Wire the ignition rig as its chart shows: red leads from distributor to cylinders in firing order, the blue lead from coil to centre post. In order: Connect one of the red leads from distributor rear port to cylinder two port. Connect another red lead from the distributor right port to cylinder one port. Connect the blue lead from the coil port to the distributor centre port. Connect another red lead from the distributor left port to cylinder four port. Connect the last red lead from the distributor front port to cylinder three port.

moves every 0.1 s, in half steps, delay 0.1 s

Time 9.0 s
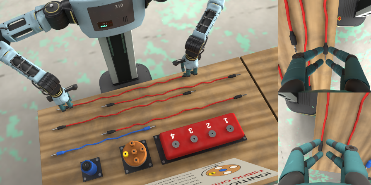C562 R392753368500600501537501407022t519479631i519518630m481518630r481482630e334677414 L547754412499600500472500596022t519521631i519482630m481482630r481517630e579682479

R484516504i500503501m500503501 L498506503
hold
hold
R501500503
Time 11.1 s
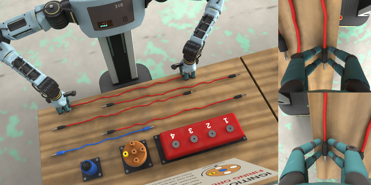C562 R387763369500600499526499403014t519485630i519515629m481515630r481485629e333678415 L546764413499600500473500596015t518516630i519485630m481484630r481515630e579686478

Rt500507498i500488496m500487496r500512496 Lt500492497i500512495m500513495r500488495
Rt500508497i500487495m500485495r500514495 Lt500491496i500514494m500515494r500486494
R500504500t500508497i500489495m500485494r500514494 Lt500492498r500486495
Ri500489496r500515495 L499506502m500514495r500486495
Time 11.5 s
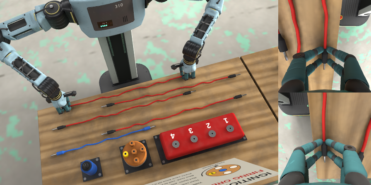C562 R387764369500600499526499403005t518488629i519509628m481513629r481486629e334678415 L546764413500600500473500596005t518511628i519490628m481486629r481513629e579686478

L499506502499500502500
Lt500494498i500511496m500515495r500485495
Rm500485494
hold
Rr500515494 Lt500493497r500485494
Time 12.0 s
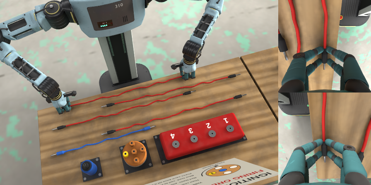C562 R387764369499600499526499403004t518488629i519509629m481513629r481487629e334678415 L546764413500600499473501596005t519511629i519490628m481486629r481513629e579686478

R500500500499500497500t500508497 L501502498
R506478494499504490500 L503484488496498507500i500511495
R515452486497508482500i500489495 L507462472490494513500
R530430476493512473500 L514442452483490520500m500516494r500484494
R543422470491514467500 L520432438480486526500
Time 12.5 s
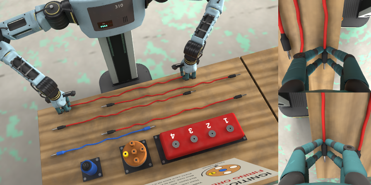C562 R388761368504600499524498403004t518488629i519509629m481513630r481486630e333677417 L547762410497600497472502596004t518511629i519490629m481486630r481513630e579685478

R558420460489516463500 L526430425476484530500
R569422450488518461500 L529430415476482533500i500512495m500516493
R578426441486518460500 L531432407476482533500t500492497r500484493
R582430435485518461500 L531434403476480533500
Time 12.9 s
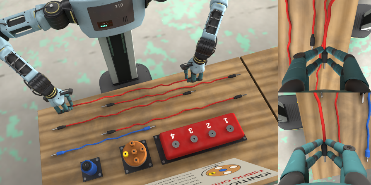C562 R398747361523597492513488402004t518488629i519509629m481513630r481486630e332676419 L550750398482597484462508592004t518511629i519490629m481487630r481513630e579682479

R586434432484520463500 L531440400477480531500
R587440430484520463500 L531444395477478531500
R588444429483520462500 L532452394477476528500
R590448430483520462500e523496449 L532460394477476528500
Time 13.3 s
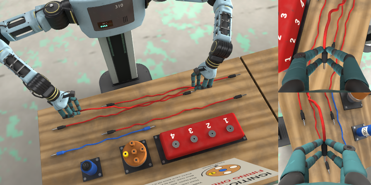C562 R412735349542589480499479402004t518488629i519509629m481513630r481486630e334676413 L555739380466589469450511586004t518511629i519490629m481487630r481513630e579686473

R590452430484522463500e527496446 L528466401475476527500
R591458431484522463500e532494442 L524470407473476526500
R593462432484520463500 L523476416470476527500
R594464430485518461500 L519480423469476526500e490524473
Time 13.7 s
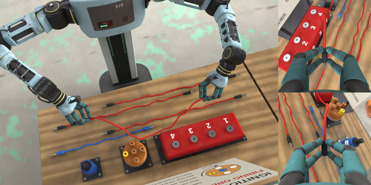C562 R428727336556576467482473406004t518488629i519509629m481513630r481486630e339675404 L560733362458577453437512577004t518511629i519490629m481487630r481513630e577692464

R592470429486516460500 L517486431469478526500
R591476431488516456500 L516490437469480526500
R588484433491514456500 L513496443469482526500
R584488436492512454500 L511502449468482527500
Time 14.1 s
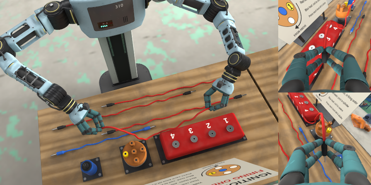C562 R446721322569557455464473411004t518489629i519509629m481513630r481486630e349677391 L564729347453558433425513565004t518511629i519490629m481487630r481513630e575698459

R580492438492510454500 L511506453468482527500
R576496440494508455500 L510508455468482527500
R574500444494508455500 L510510459468484527500
R571504446495508453500 L506512462469484528500
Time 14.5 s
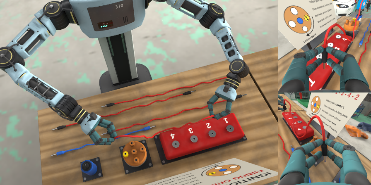C562 R461719311579536450453482414004t518489629i519509629m481513630r481487630e359683383 L566729338452537420417511555004t518511629i519490629m481487630r481513630e570706456

R567512449495510453500 L504514465468484530500
R563518451494512455500 L501514466468484530500
R558524455493514457500e584586491 L498516468470484531500
R550526462493514461500e584578496 L495518474474484529500
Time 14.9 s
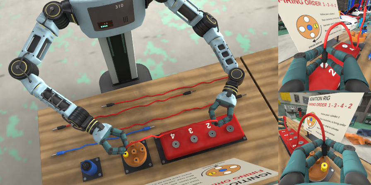C562 R471720303583516446447492416004t518489629i519509629m481513630r481487630e368692380 L567731332455516412412506547004t518511629i519490629m481487630r481513630e564713452

R532522477496510472500 L494514483482488519500
R515514490
hold
hold
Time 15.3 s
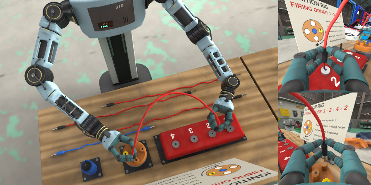C562 R478723297581500441441500419004t518489629i519509629m481513630r481487630e379702380 L567733328460499408408499540004t518511629i519490629m481487630r481513630e557720448

hold
hold
hold
hold
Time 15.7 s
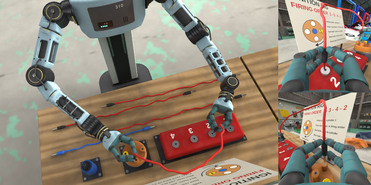C562 R478723297580500441441500420004t518489629i519509629m481513630r481487630e379702380 L566733328460499408408499540004t518511629i519490629m481487630r481513630e557720448

R498496503 L496496502
hold
hold
R496498502
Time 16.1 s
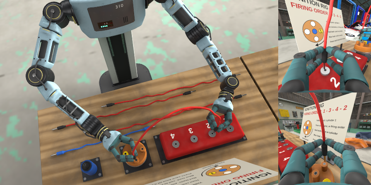C562 R478723297580500441441500420004t518489629i519509629m481513630r481487630e379702380 L566733328460499408408500540004t518511629i519490629m481487630r481513630e557720448

hold
R498498503
hold
hold
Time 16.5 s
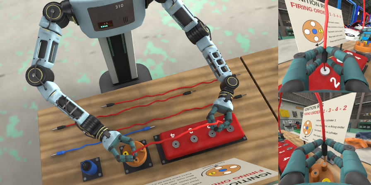C562 R478723297580500441441500420004t518489629i519509629m481513630r481487630e379702380 L566733328460499408408500540004t518511629i519490629m481487630r481513630e557720448

hold
hold
hold
hold
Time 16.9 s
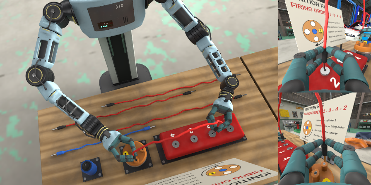C562 R478723297580500441441500420004t518489629i519509629m481513630r481487630e379702380 L566733328460499408408500540004t518511629i519490629m481487630r481513630e557720448

hold
hold
hold
R503502502 L496500500
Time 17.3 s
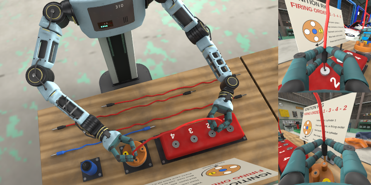C562 R478723297580500441441500420004t518489629i519509629m481513630r481487630e379702380 L566733328460499408408500540004t518511629i519490629m481487630r481513630e557720448

R506506501 L492502498
R508508502502500501500 L490506497
R503510502 L494508499
R501512503 L495510501
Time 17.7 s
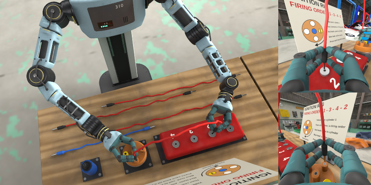C562 R479724297580500441441500420004t518489629i519509629m481513630r481487630e380703380 L566734328460499408408499540004t518511629i519490629m481487630r481513630e557720448

R499512502 L496510502
R501512503 L496512502
R501512503 L497512501
R499512502 L499512502
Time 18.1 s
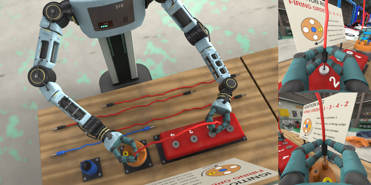C562 R479727297581500441441500419004t518489629i519509629m481513630r481487630e381703380 L565736328460499408408499540004t518511629i519490629m481487630r481513630e555721447

R497512501 L499512502r500484493
R497512501 L497510501
R499510502 L497510501
R499508502 L497508501
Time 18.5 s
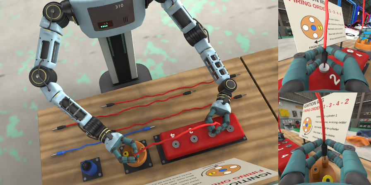C562 R479729297581500441441500419004t518489629i519509629m481513630r481487630e382703379 L565738328460499408408500540004t519511629i519490629m481487630r481513630e554721446

hold
hold
L498504499502500501500
hold
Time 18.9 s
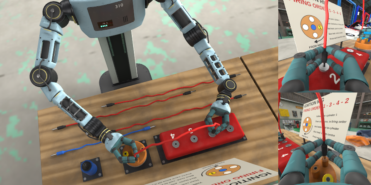C562 R479729297580500441441500420004t518489629i519509629m481513630r481487630e383703379 L565739328460499408408500540004t519511629i519490629m481486630r481513630e554721445

hold
hold
R500500500 L500500500
hold
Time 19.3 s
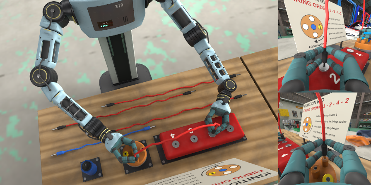C562 R479729297580500441441500420004t518489629i519509629m481513630r481487630e383703379 L565739327460499408408499540004t519511629i519491629m481486630r481513630e554721445

hold
L497500501
L499498502
hold
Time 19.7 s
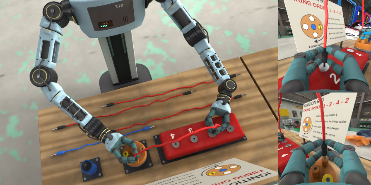C562 R479729297580500441441500420004t518489629i519509629m481513630r481487630e383703379 L565739327460499408408499540004t519511629i519491629m481487630r481513630e554721445

hold
hold
hold
Rt500506498i500491496m500487495r500513495 Lt500494498i500510496m500514494r500486494
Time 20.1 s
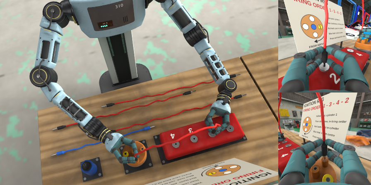C562 R479729297580501441441501420004t518489629i519509629m481513630r481487630e382703379 L565739327460500408408499540004t519511629i519491629m481487630r481513630e554721445

Rt500501500i500499499m500495498r500506498 Lt500499500i500502500m500506498r500494498
Rt500495502i500507502m500503501r500498501 Lt500505501i500494502m500498500r500502500
Rt500494502i500509502m500505501r500496501 Lt500507501i500492502m500496501r500505501
Rt500493501i500509502m500505501r500495501 Lt500508502i500491502m500495501r500505501
Rt500496500i500505501m500504501 Lt500504501i500494501
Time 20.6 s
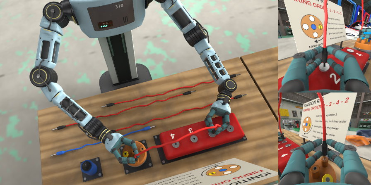C562 R479730297580501441441500420014t518484631i519515630m481516631r481484631e383703379 L565739327460499408408499540014t519516630i519485630m481484631r481516631e554721445

R501488503t500499500m500502500r500498500 L497490501i500498500m500498500r500502500
R503474502i500499500m500499500r500501500 L496478500t500498500i500501500m500501500r500499500
R503472502t500504500i500496500m500495500r500505500 L493474500t500494500i500505500m500506500r500494500
Rt500505500 L495482501m500505500r500495500
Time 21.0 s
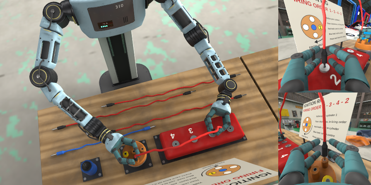C562 R480728297580501441441500420020t518482631i519518631m481518631r481482631e382703379 L565738327460499408408499540020t519518631i519482631m481482631r481518631e555721446

R501492503i500496500m500495500r500504500 Lt500494500i500505500m500505500r500495500
Rt500504500i500496500m500498500r500505500 Lt500494500i500505500m500501500r500494500
Rt500505500i500496500m500500499r500499500 Lt500494500i500505500r500499500
Ri500496500m500501500r500499500 Lt500494500i500505500
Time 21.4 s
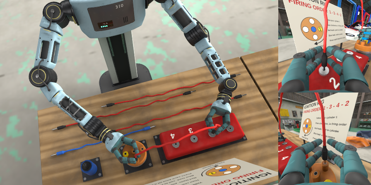C562 R480726296580501441441500420010t518487631i519514631m481515631r481486631e382703379 L565736327460500408408499540008t519511631i519487631m481485632r481514632e555721446

Rt500505500i500496500 Lt500493499i500506500m500501499
Rt500505500i500496500 Lt500492499i500507499r500500499
R498502503t500505500i500495500m500499500 L497500501t500496498i500504498m500504498r500496498
R498508503t500506500i500494500 L497508501t500485493i500520491m500520492r500480492
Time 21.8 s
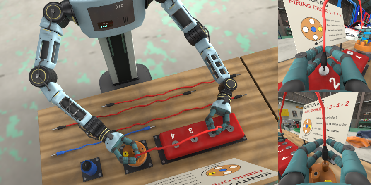C562 R480726297580501441441500420004t518491632i519511631m481516631r481485631e382703379 L565736327460499408408499540004t519509633i519488633m481484632r481514632e555721446

R498516503t500507497i500490496m500491497r500509497 L499516502t500476485i500533479m500533482r500468482
R499526502t500518491i500475487m500475489r500524489 L498526503t500471481i500540471m500540474r500462474
R501534503t500527483i500463474m500463478r500535478 L499530502i500539472m500539475
R501534503t500529482i500461472m500462475r500536476 L500532500
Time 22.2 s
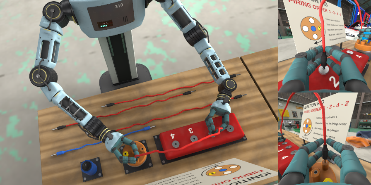C562 R480728297580500441441500420003t519491632i519511632m481515631r481487631e383703379 L565737327460499408408499540003t519508632i519489632m481486631r481511631e554721445

R499536502i500461472m500462475 L500534500
R498536499t500528482 L500534500
R498528499 L500526500
hold
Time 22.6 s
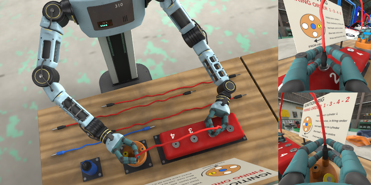C562 R480731297581499441441500419002t519492632i519510632m481514631r481489630e385704379 L565741327460498408408499540003t519508632i519489632m481486631r481511631e552721442

R499510502 L500510500
R499494502 L500496500
R499488502 L500490500
L499490502
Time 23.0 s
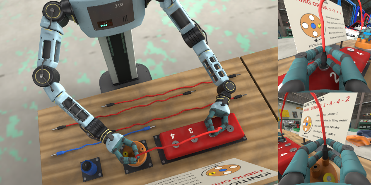C562 R480731297580499441441500420002t519492632i519510632m481514631r481489630e385704379 L565741327460498408408499540003t519508632i519489632m481486631r481511631e553721443

hold
hold
hold
hold
